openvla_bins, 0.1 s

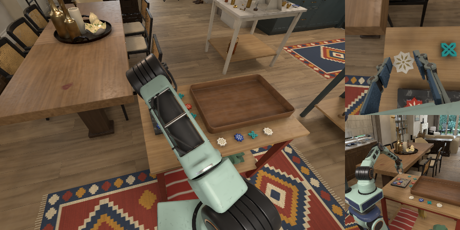R -155 -132 1007, -25 20 95, 86 -40 31, 53. Base. Camera 762, 0 -65 -76

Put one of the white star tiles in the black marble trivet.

136 139 118 126 118 116 80 128 128 128
